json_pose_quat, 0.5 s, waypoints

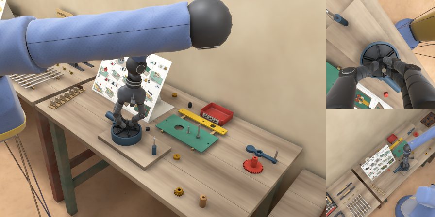R 539 -199 97, -12 8 -99, -79 60 14, 9, tips 0 -15 175, 15 15 178, -15 17 178. Base. Camera -59 -1086 889, 55 62 -56, 76 -65 4
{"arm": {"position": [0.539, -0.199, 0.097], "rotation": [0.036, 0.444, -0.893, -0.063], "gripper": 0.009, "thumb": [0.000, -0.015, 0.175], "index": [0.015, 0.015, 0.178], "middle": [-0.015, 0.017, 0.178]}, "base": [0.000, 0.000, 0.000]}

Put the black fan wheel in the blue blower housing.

{"arm": {"position": [0.539, -0.199, 0.084], "gripper": 0.000, "thumb": [0.000, -0.004, 0.170], "index": [0.015, 0.007, 0.175], "middle": [-0.015, 0.006, 0.174]}}
